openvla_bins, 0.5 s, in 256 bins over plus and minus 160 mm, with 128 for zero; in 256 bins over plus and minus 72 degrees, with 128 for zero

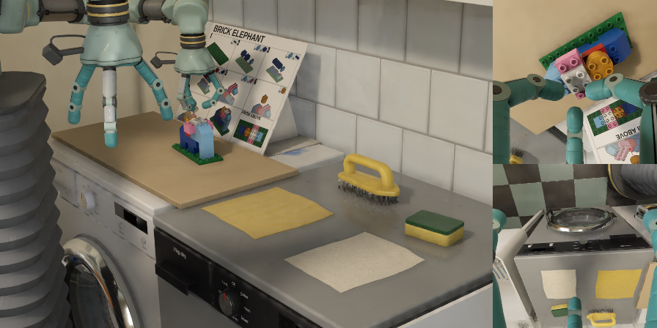R -192 -64 1228, 3 94 34, -4 -34 94, 142, tips 0 -82 147, 71 41 147, -71 41 147. L -118 -132 1956, 3 94 34, -49 -28 83, 24, tips 0 20 133, 17 -10 133, -17 -10 132. Base. Camera 664, -3 -94 -34

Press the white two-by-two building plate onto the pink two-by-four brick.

128 128 128 128 128 128 255 128 128 128 128 128 128 128 128 128 69 105 101 128 135 131 200 128 159 139 157 111 139 100 111 139 128 128 128
